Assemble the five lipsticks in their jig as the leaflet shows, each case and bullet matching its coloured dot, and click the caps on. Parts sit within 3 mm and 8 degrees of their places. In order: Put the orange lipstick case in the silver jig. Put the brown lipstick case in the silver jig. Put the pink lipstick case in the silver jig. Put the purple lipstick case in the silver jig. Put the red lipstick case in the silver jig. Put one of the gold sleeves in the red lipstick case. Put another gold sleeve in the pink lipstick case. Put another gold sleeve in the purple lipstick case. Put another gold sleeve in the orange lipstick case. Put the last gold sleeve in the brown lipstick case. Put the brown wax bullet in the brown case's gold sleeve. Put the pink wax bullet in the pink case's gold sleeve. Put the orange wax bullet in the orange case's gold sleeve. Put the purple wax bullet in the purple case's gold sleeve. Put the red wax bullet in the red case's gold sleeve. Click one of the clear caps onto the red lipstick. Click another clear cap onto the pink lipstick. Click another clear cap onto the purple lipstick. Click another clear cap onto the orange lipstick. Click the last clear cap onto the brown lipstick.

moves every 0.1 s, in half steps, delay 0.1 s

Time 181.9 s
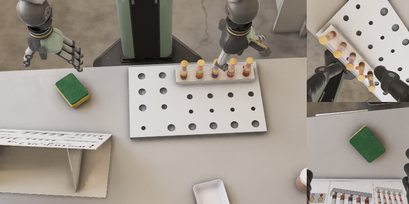C563 R427794434500600500600500502126t500425645i523574647m500574647r477574647e379688483 L550784428503600504432505427045t500532645i523400632m500470647r477398629e595694481

Li500496496
hold
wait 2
L498500501
hold
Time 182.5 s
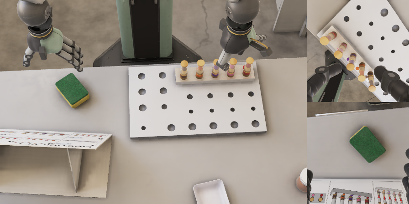C563 R427794434500600500600500503126t500425645i523574647m500574647r477574647e379688483 L550784429504600504432505427045t500532645i523401632m500470647r477398629e595694481

hold
L499500503
hold
hold
